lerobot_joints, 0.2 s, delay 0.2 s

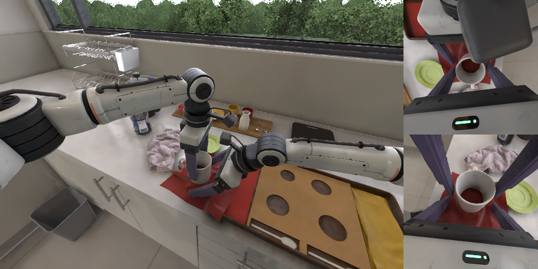R joints 76 45 -92 112 71 -43 9, 482 -25 18, 30 58 -76, 89 -46 0, 128. L joints 92 7 -89 75 92 -92 -44, 490 -12 74, 0 0 -100, -93 37 0, 92. Torso joints 335. Base. Head -3 39. Camera 155 -5 466, 78 -4 -63, -5 -100 0
{"right_j1.pos": 76.5, "right_j2.pos": 44.6, "right_j3.pos": -92.0, "right_j4.pos": 112.4, "right_j5.pos": 70.5, "right_j6.pos": -42.7, "right_j7.pos": 9.3, "right_grip.pos": 100, "left_j1.pos": 92.3, "left_j2.pos": 6.9, "left_j3.pos": -89.0, "left_j4.pos": 75.1, "left_j5.pos": 91.7, "left_j6.pos": -91.8, "left_j7.pos": -43.8, "left_grip.pos": 72, "t1.pos": 335.1, "forward.pos": 0.0, "left.pos": 0.0, "turn_left.pos": 0.0, "pan.pos": -3.0, "tilt.pos": 39.0}

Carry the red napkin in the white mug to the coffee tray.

{"right_j1.pos": 76.3, "right_j2.pos": 44.4, "right_j3.pos": -92.3, "right_j4.pos": 112.2, "right_j5.pos": 69.9, "right_j6.pos": -43.0, "right_j7.pos": 9.6, "right_grip.pos": 100, "left_j1.pos": 91.2, "left_j2.pos": 6.8, "left_j3.pos": -89.4, "left_j4.pos": 75.1, "left_j5.pos": 90.9, "left_j6.pos": -91.0, "left_j7.pos": -43.7, "left_grip.pos": 72, "t1.pos": 334.9, "forward.pos": 0.0, "left.pos": 0.0, "turn_left.pos": 0.0, "pan.pos": -3.1, "tilt.pos": 39.0}
